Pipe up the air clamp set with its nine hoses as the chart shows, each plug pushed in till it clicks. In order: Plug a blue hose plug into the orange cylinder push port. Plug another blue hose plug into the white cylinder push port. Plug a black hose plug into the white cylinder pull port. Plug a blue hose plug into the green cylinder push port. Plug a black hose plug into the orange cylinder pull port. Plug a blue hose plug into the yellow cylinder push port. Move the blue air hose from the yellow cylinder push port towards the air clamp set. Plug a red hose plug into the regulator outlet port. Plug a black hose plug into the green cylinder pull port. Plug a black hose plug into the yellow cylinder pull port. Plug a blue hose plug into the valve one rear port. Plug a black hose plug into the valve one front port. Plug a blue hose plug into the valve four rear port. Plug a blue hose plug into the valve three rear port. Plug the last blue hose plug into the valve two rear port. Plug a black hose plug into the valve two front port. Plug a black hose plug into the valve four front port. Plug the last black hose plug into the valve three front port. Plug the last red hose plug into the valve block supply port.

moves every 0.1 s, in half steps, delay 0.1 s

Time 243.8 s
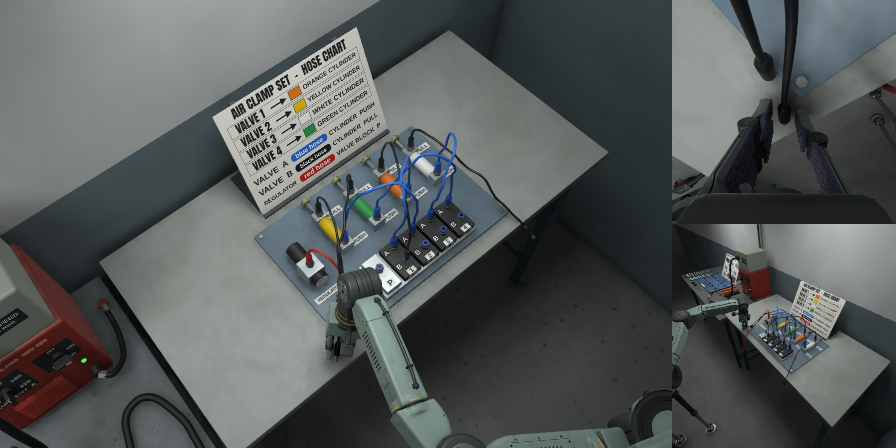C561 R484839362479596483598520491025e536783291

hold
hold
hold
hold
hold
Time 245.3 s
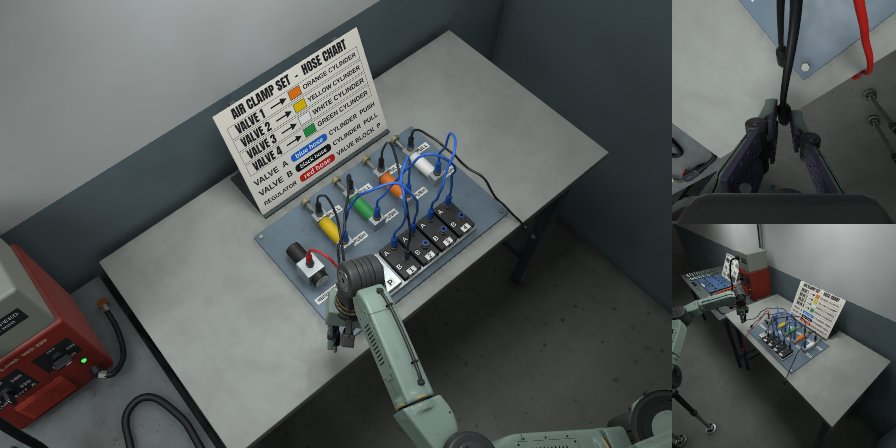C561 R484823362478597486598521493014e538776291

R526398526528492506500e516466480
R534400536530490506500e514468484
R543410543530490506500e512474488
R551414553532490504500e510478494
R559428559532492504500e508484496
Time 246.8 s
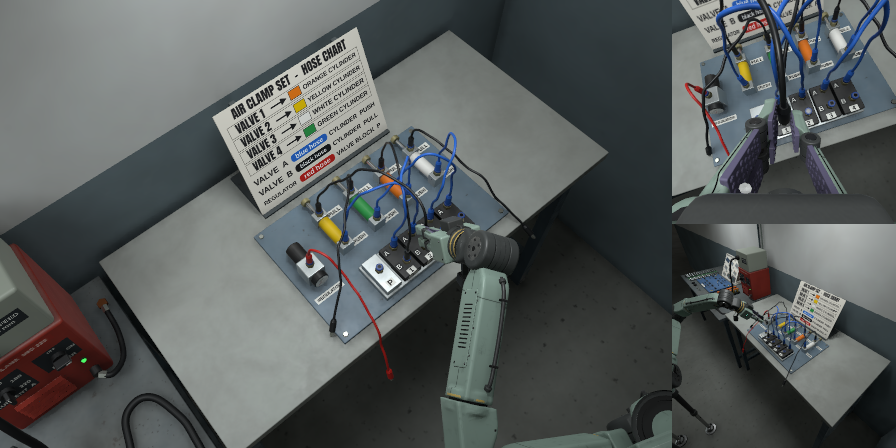C561 R534789405468574559592511537013e541770284

R521592554530498496500e478580504
R505598546522498496500e480582510
R492596536514498498500e486570510
R490582520e490556504
R494566508e496540502
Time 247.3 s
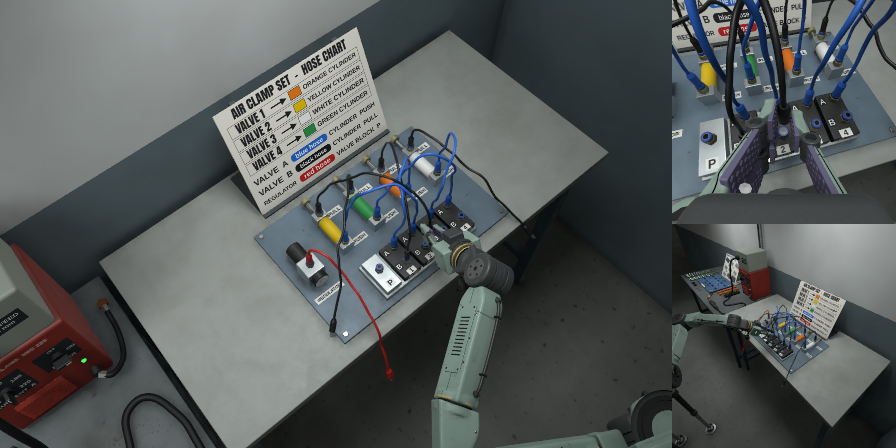C561 R538812417469562572592500540013e536788286

R498536502e496522498
R500516500500500500500e500506500
Re500498498
hold
hold
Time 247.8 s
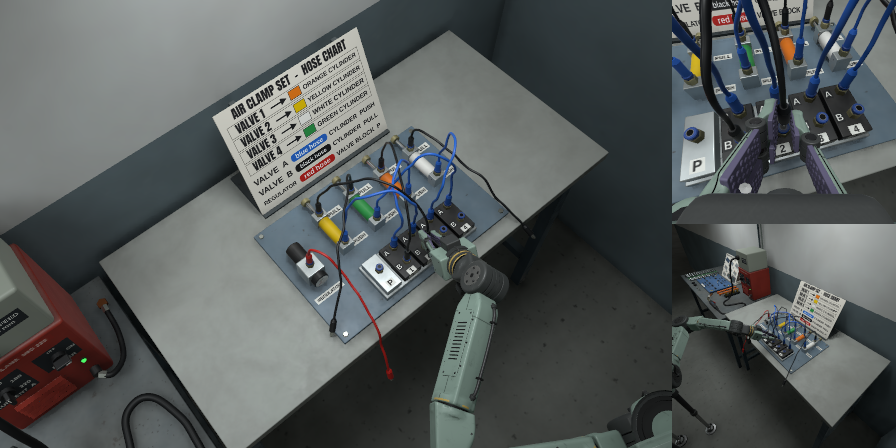C561 R537819418468561573592500540013e535793287

hold
R498504500
R498506500502500502500
R498508500
R500508500502500502500
R500510500
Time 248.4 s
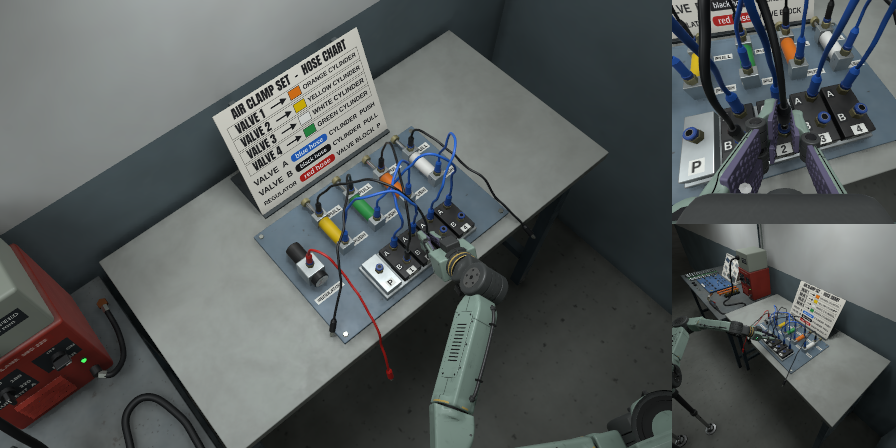C561 R537820418468560573592500540013e535795286

R500510500500500502500
R500510500
R500510500
R498512500
R498512500
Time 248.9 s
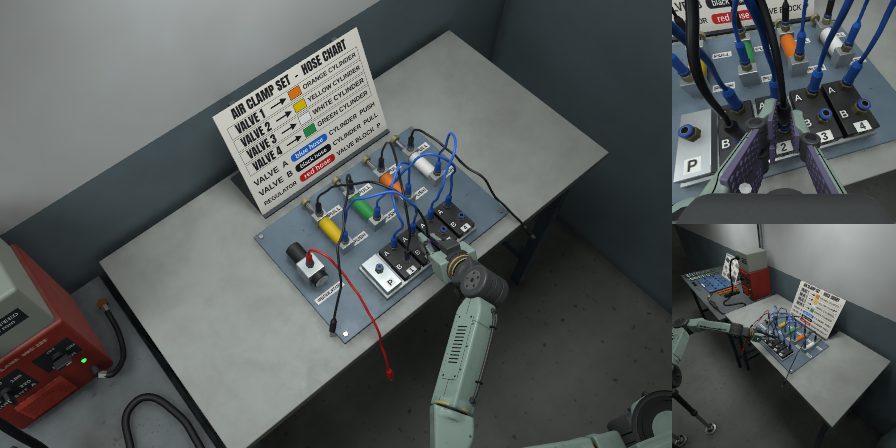C561 R537822418467560573592501540013e535797286

R498514500
R498514500
R498514500
R498516500
R498520500
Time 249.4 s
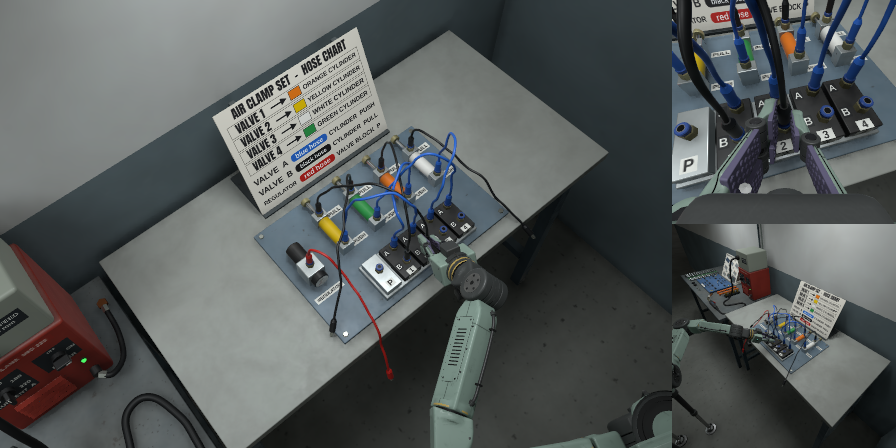C561 R537824418467559574592501540013e535798286

R498522502
R498522502
R498522500
R498526500
R498528500
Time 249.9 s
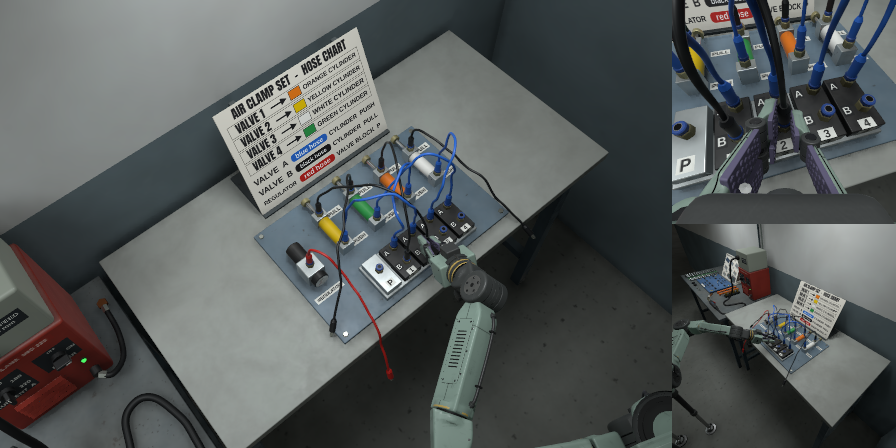C561 R537825418467558575592501540013e535800285

R498502502496500498500
hold
hold
hold
hold
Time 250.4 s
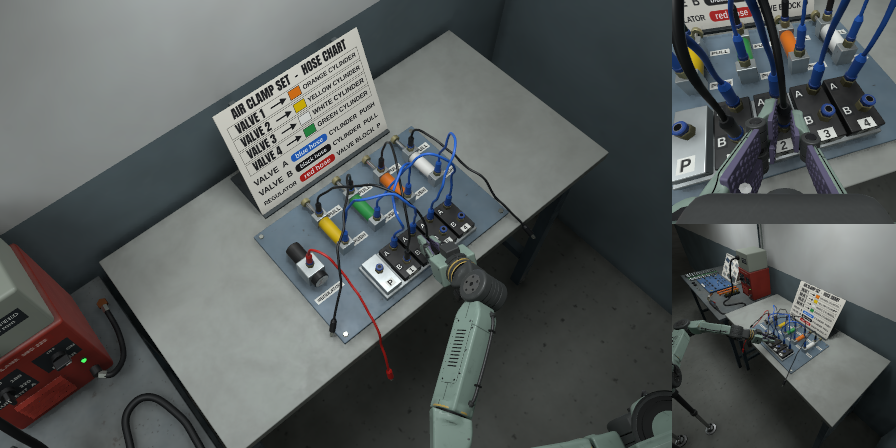C561 R537825418467559574592501540013e535800286

hold
R498500500498500498500
R498498500
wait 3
R498498500500500500514
R498498500500500500512
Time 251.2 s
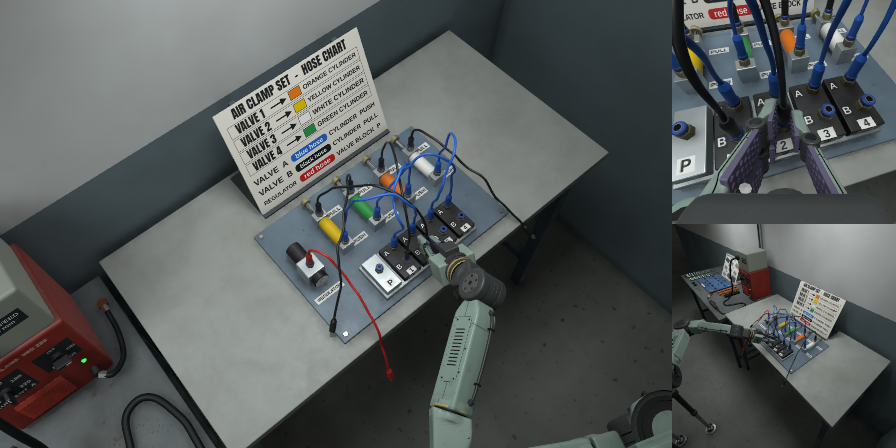C561 R537825418468560574592500540013e535799286

hold
hold
R502498498
R510486482
R516472462
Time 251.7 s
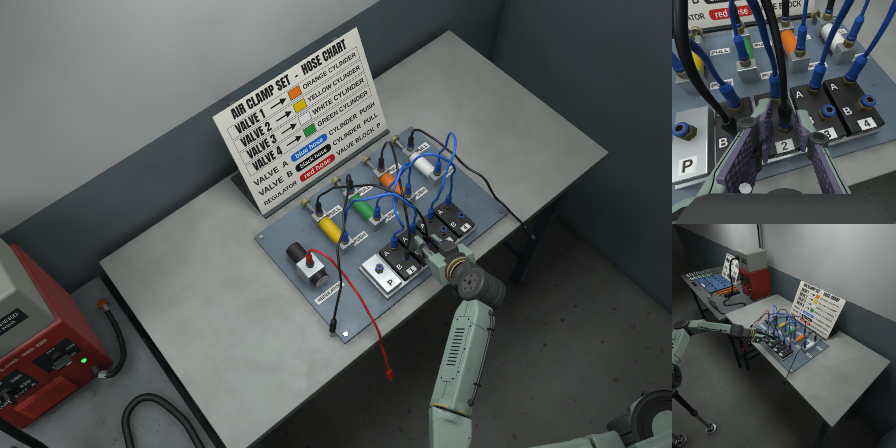C561 R537825418468560574592500540026e535799286

R519456440498500500500e515468446
R515446426494502502500e523452434
R499444414486506502500
R479450410476512502500
R455460413470514502500
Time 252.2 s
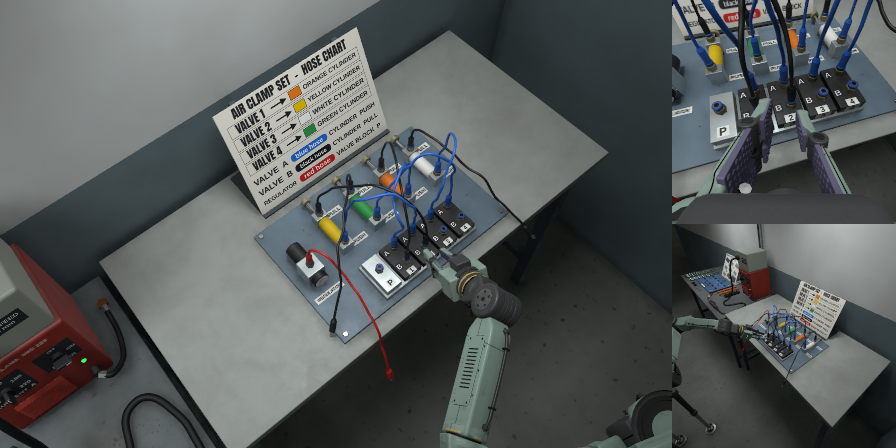C561 R540813402468563571592503538026e540791271

R437470417470516502500
R423482429470518502500e518482472
R409488437470518502500e510482488
R403496451470518500500e496486512
R400504461470518500500e488484528
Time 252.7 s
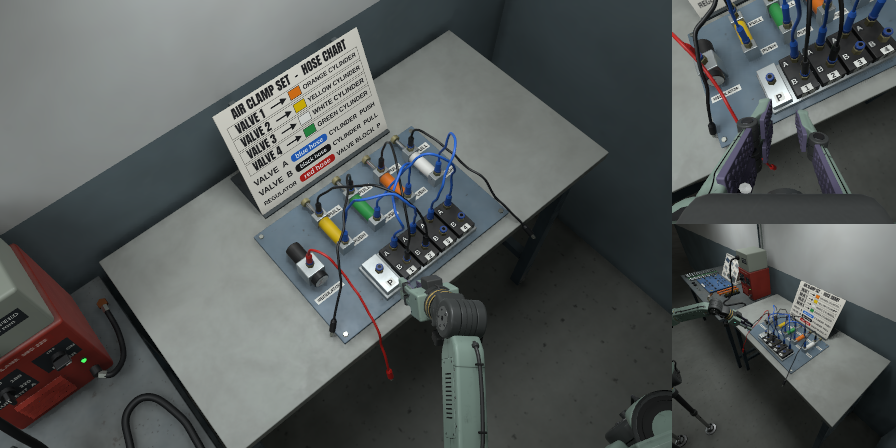C561 R522806381475579557597514522026e546783260

R398510471472518500500e481486544
R392514479472518500500e477484558
R396524487472518498500e475490568
R400536491474518498500e473496576
R414558493476518498500e477508568
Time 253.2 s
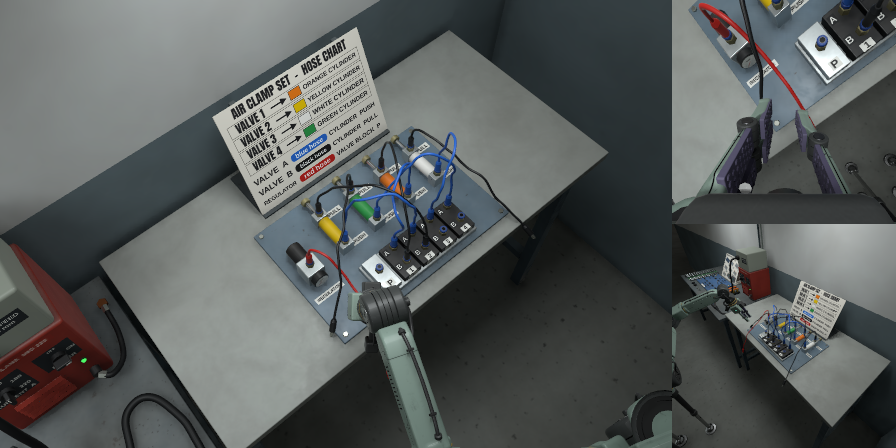C561 R495809374485591538599516501026e541780273

R434574493480516500500
R460580496486510502500
R484570498
R498542500
R500516500
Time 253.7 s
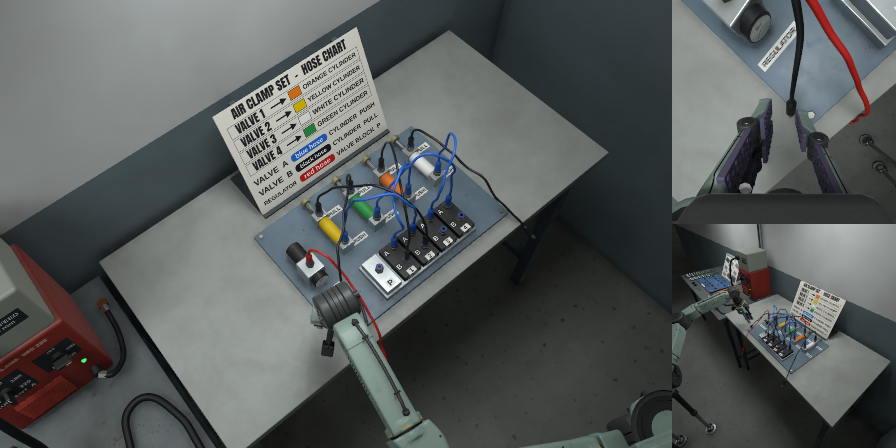C561 R480826373490596526598514487026e537786284

hold
hold
R504514502498500498500
R506530500496498498500e500502500
R504536500
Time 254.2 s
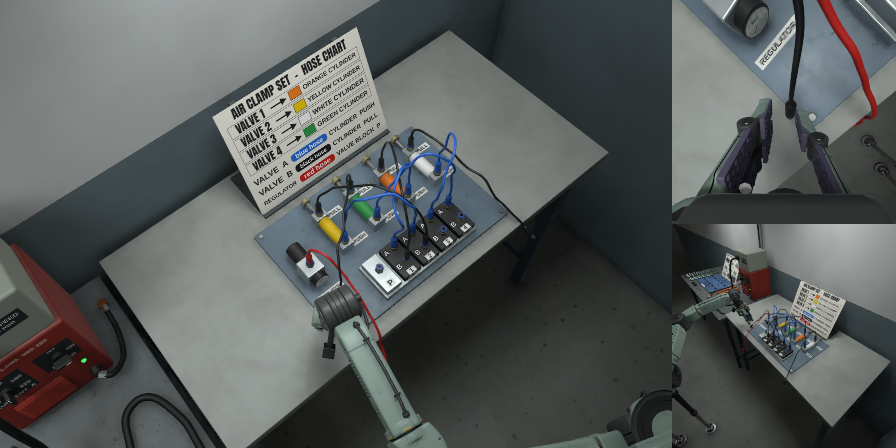C561 R480828373489596526598515487026e536788284

R502530500
R502524500
R500518500
hold
hold
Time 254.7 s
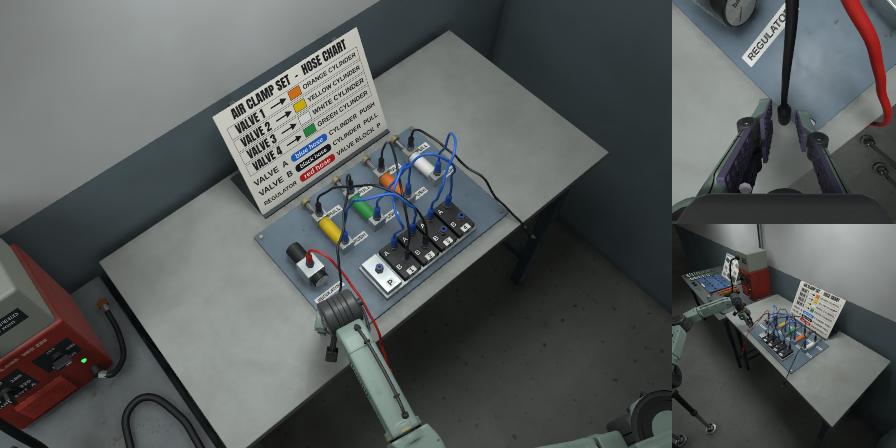C561 R481837373489596524598514488026e536790283

R500500500500500500474
hold
hold
hold
hold
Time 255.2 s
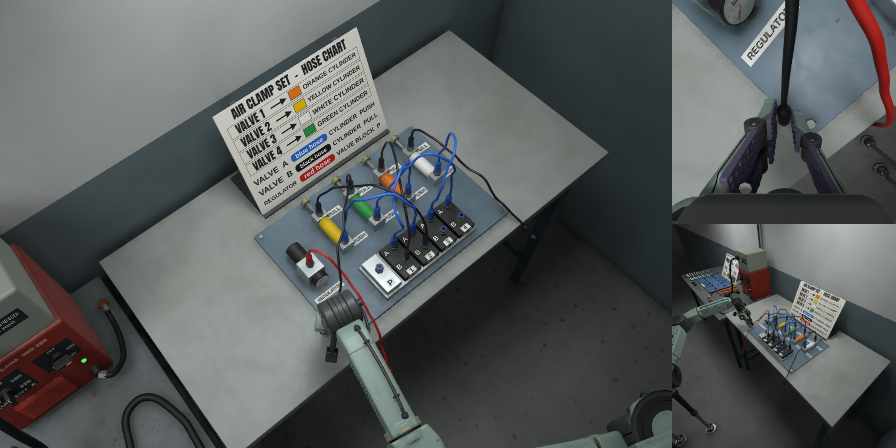C561 R481837373489596524598514488015e536790283

hold
hold
hold
hold
hold
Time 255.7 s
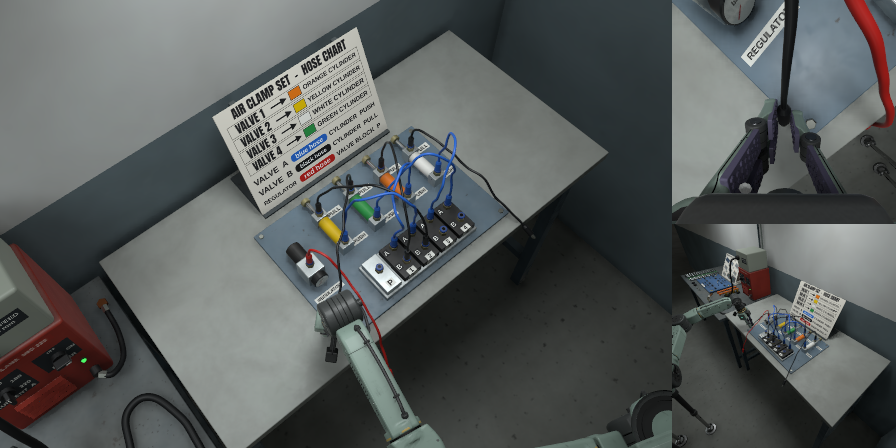C561 R481837373490596524598514488014e536790283

R500474500
R500446500
R500418502e506458508
R502402504504500500500e506450510
R506396506508500498500e506454510
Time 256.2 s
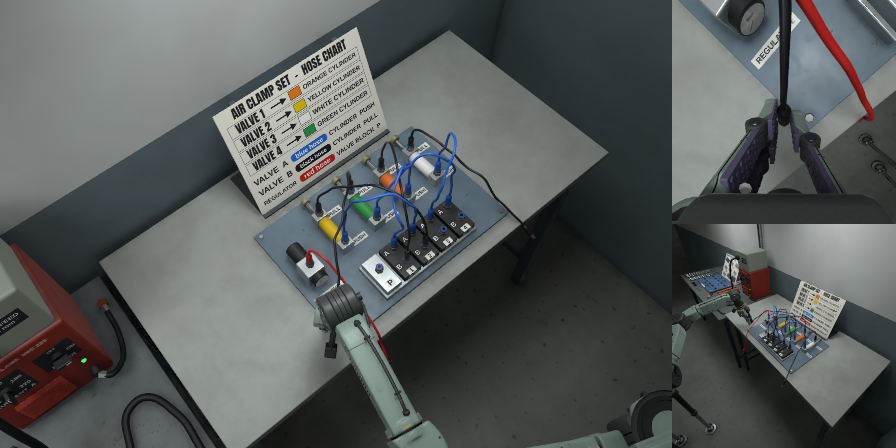C561 R481827373489596524598514488014e537786285

R512394508510500496500e508462508
R520398514512502496500e508464508
R528398522514502496500e508464510
R538404528514500496500e508466510
R546410533516500496500e508468508
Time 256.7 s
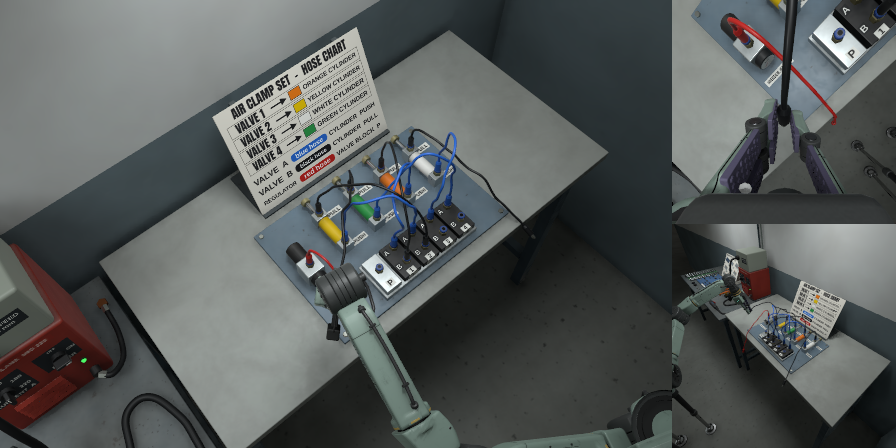C561 R485799377492594534599512488014e539775287

R553420541516500496500e508472508
R559428549516502496500e506476512
R567440559516502496500e502484516
R573452565516500494500e502488516
R575468569514500494500e500494516
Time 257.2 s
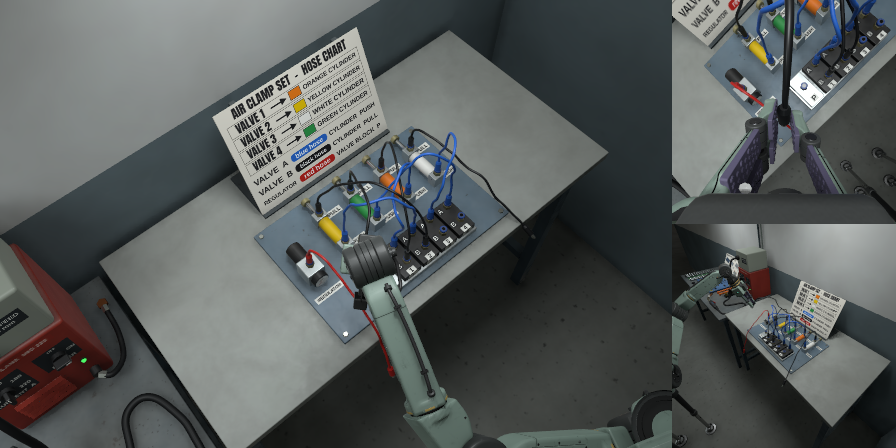C561 R500778388496589546599510489014e541767290

R579478573516502496500e498498516
R583490571516502496500e496506510
R585498567516502494500e494510512
R587506565516502494500e494512508
R589514563516500494500e494514506
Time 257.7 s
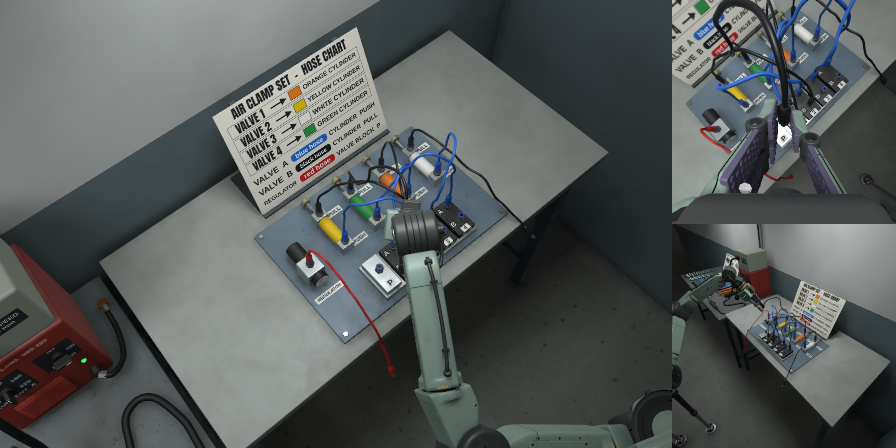C561 R520773404499583556599507490014e540767294

R589524559516500494500e492520508
R585530555516502496500e492522508
R581542551516502496500e492522506
R579556549516502496500e490528506
R567566543516502494500e488536504
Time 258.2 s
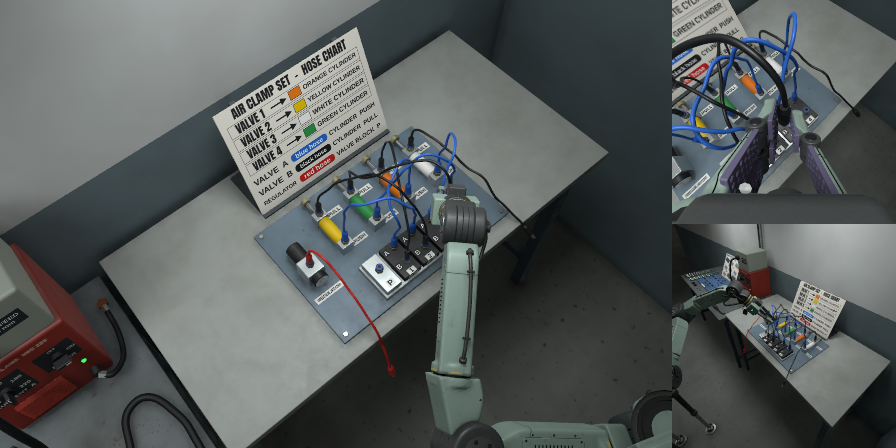C561 R546780421504573568599504490014e539771296

R558578539514502494500e488540506
R544588539514502496500e488546510
R528592540512502496500e488550514
R504596534508500496500
R488594526504500498500
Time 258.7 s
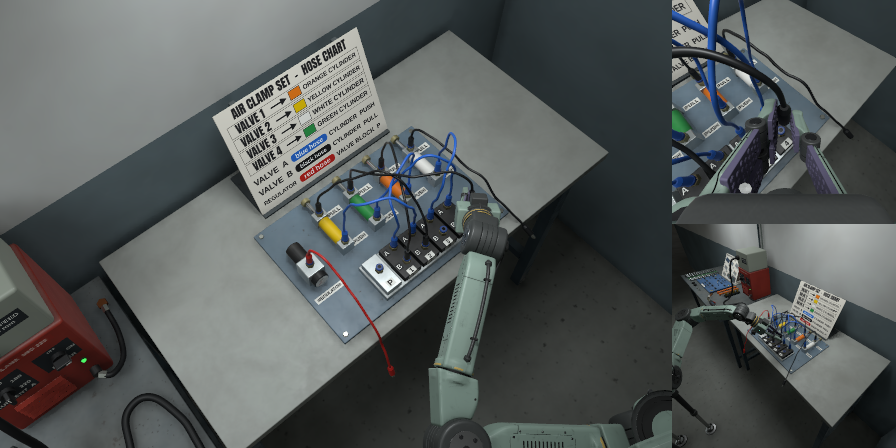C561 R560801432509564577599500489014e536782299

R486578514502500500500
R492560504e496528498
R496532500
hold
hold
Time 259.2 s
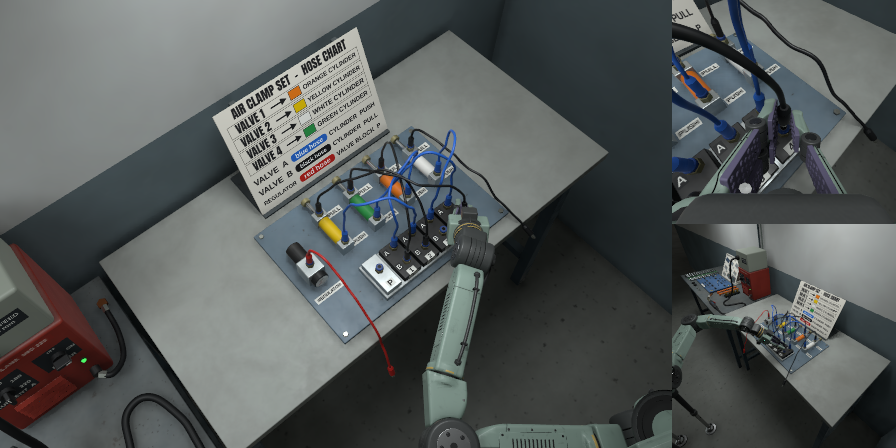C561 R558819436509562578599499489014e534792300

hold
hold
R500504500502500500500
R500508500504500500500
R500510500504500500500
R500510500504500502500
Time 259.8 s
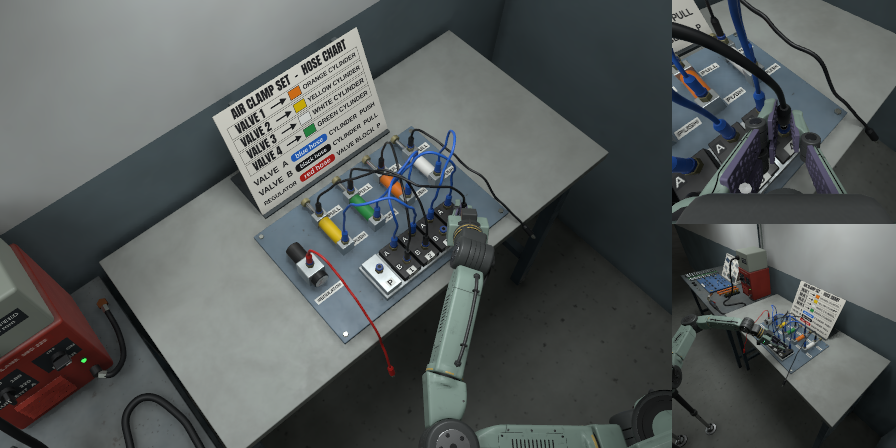C561 R558820436509561579599499489014e534793300

R500510500
R500508500
R500508500
R500510500
R500510500
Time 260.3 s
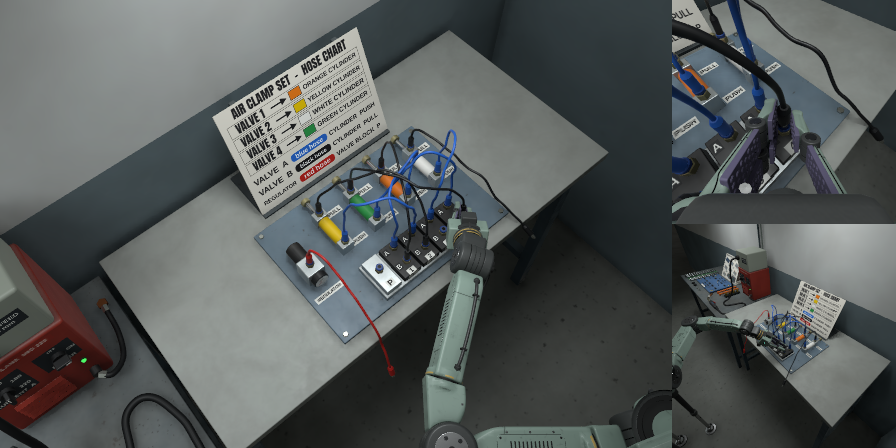C561 R558822436509559580599500489014e534795299

R500512500
R500514500
R500516500
R500514500
R500516500
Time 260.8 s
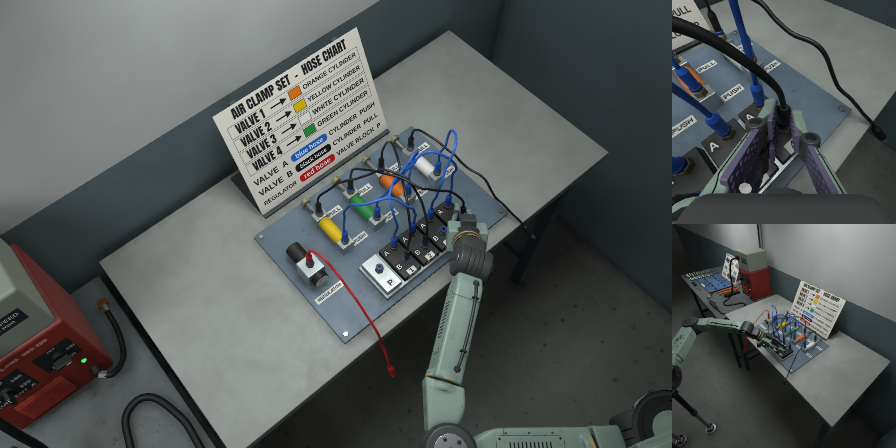C561 R558824436509559580599500489014e534797299

R500520500
R500522500
R500524500e500496502
R500522500e500498504
R500526500e500504506
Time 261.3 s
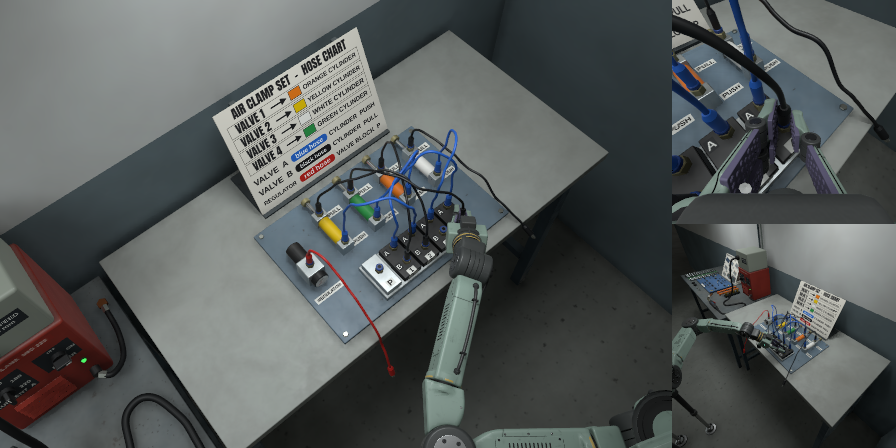C561 R558825436509558581599501489014e534798298

R500528500e500502506
R498502502498500500500
R500502502494500500500
R500502502496500500500
R500502500
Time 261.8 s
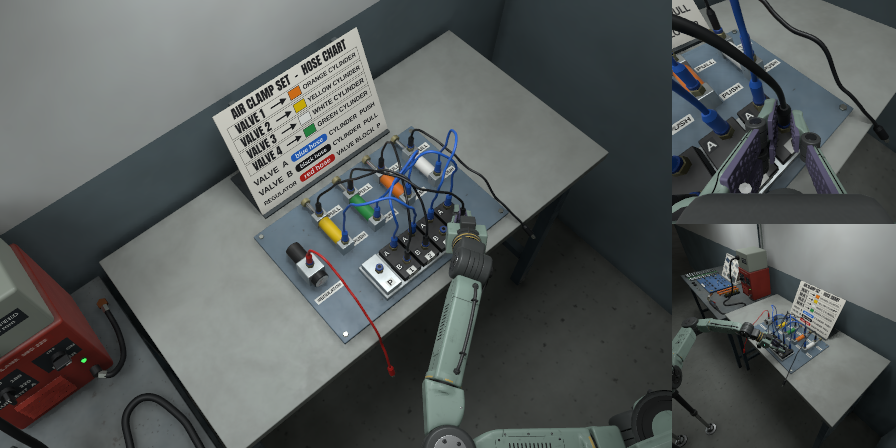C561 R558825436509558581599500489014e534797298

hold
hold
R500498500496500500500
R500496500
hold
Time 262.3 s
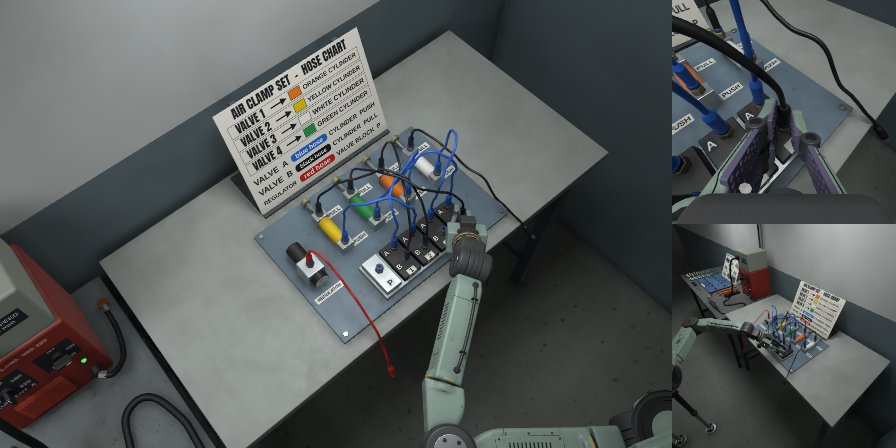C561 R558825436509559580599500489014e534797299

hold
R500496498500500500514
R500496498500500500511
hold
hold
